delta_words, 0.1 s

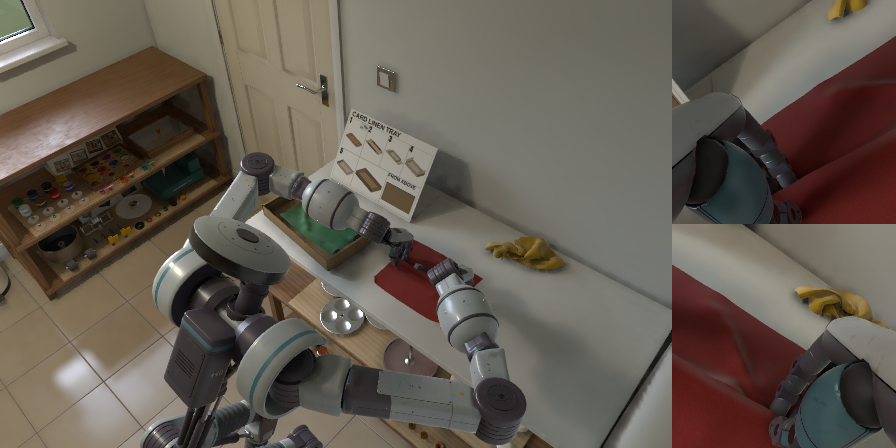R 310 1474 1124, 0 100 1, 69 -1 72, 0, tips 23 51 151, 30 70 153, 6 71 153. L 137 1472 1285, -3 100 -4, -68 -4 -73, 13, tips 21 -42 153, 30 -75 155, 6 -76 154. Base. Camera 2293, -4 71 71, 100 6 0

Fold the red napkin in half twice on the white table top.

R left 1 down 5 tipaway 0 open 1t500509497i500492497m500498499 L left 2 down 1 near 2 tipaway 0 open 10t500505500i500496499m500496500 B500500500
